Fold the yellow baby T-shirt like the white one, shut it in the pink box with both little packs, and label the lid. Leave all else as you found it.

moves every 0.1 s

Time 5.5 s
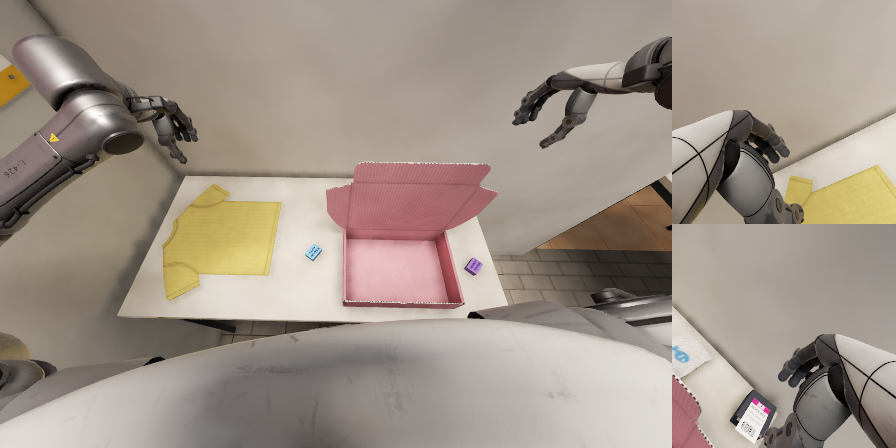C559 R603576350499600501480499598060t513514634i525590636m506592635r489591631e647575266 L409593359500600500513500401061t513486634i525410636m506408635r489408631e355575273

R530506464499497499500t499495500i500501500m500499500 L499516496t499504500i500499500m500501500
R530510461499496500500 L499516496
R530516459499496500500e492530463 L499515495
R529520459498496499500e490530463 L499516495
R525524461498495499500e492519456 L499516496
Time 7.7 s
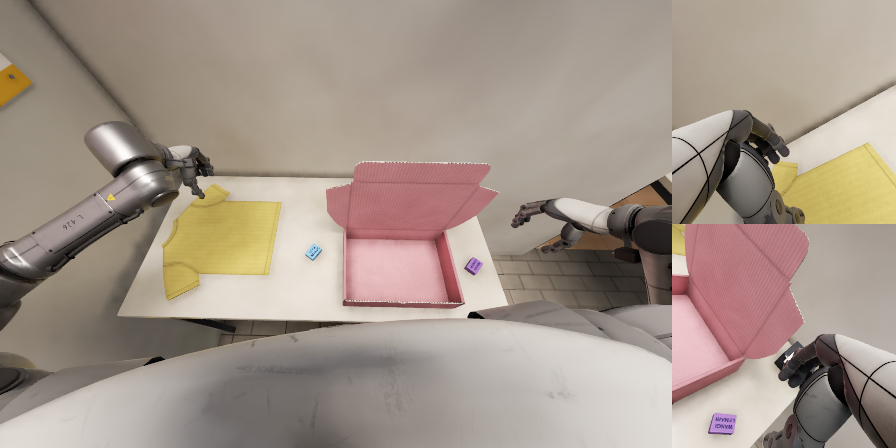C559 R620623316500600500461500592064t512511634i525591636m506591635r489591631e625612216 L408618354500600499512499401064t512489634i525409636m506409635r489408631e356588262

hold
L500499498
hold
hold
R486516499t501504500i500497500m500496500r500497500 L497505494t501496500i500503500m500504500r500504500
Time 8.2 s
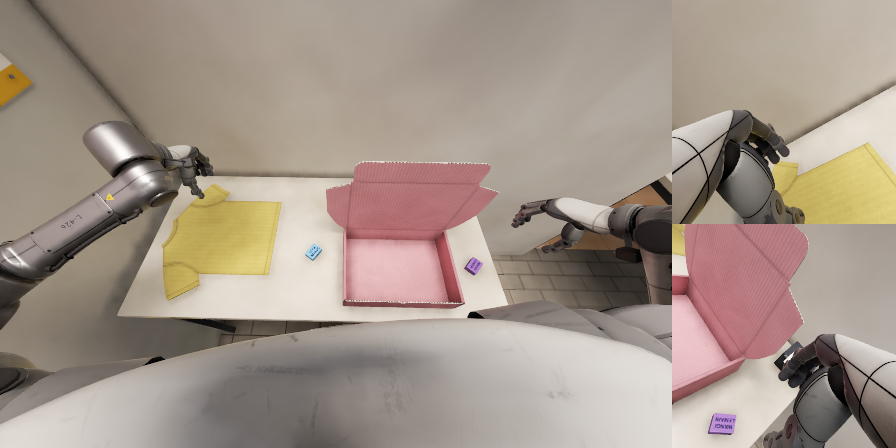C559 R620623316500600500461500592064t512511634i525591636m506591635r489591631e625611216 L408618354500600500512500401064t512489634i525409636m506409635r489408631e356588262

R472533501500501500500t501507500i500493500m500493500r500493500 L495511489501499500500t501493500i500507500m500507500r500507500
R464540501t502510500i500490500m500490500r500490500 L493515486t502490500i500510500m500510500r500510500
R463536501501502499500t501504500i500495500m500495500r500495500e466527496 L492514486t501496500i500505500m500505500r500505500
R462532501t501503500i500495500m500495500r500495500e465526497 L492514487t500497500i500505500m500505500r500505500
R461527501501501500500t500503500e467523499 L493513487t500501500i500501500m501500500
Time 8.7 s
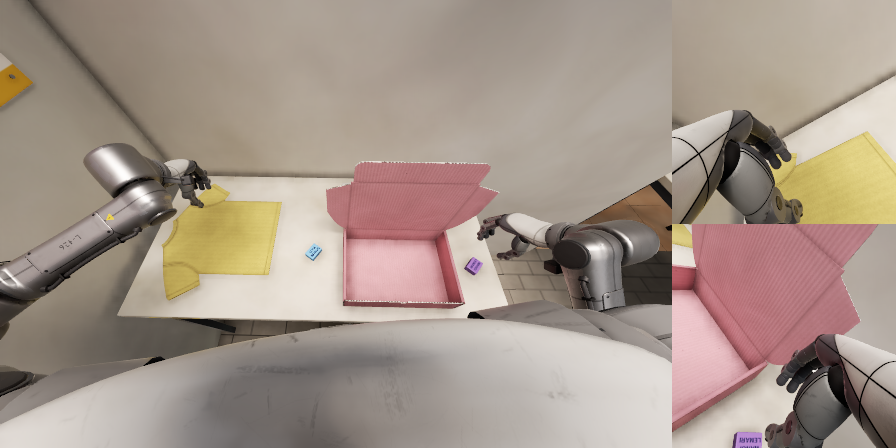C559 R603641317500600500463500593046t513519634i525582636m506581635r489582631e610623214 L405625348500600500513500401046t513481634i525418636m506419635r489418631e354590253

R460521501e470519501 L493513486500499500500t500493499i500505499m500502499
R461514501t500506499i500496499m500498499e480513502 L494512486t500499500i500501500m500501500
R467507502t500500501i500499500m500499500e522484497 L495510489t500499500i500501500m500501500
R475504502t500500501i500501500m500501500e570447497 L496507492t500491499i500506500m500503500
R480504500t500499500m500501500e583430506 L498505493t500500501i501500500m500501500
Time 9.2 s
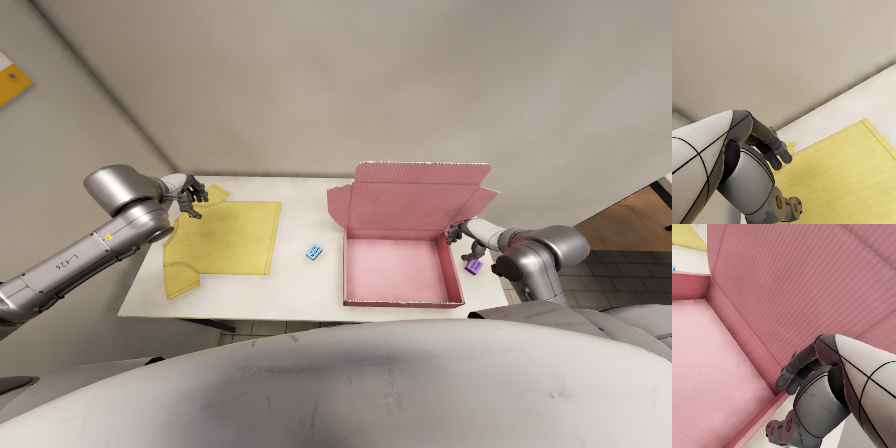C559 R586648318501600500464500593040t514522635i525578635m506579635r489580631e616620214 L402631343500600500514500401039t514477634i525422635m507421635r489420631e354591245

R480505498i500501500e565440518 L499504493t500501500i500499500
R471504499e553447536 L496507492500499500500m500499500
R459504501500499501500e546452557 L492510489
R451504501500498501500e536457575 L491512487
R450505501e524463588 L492512486500499500500
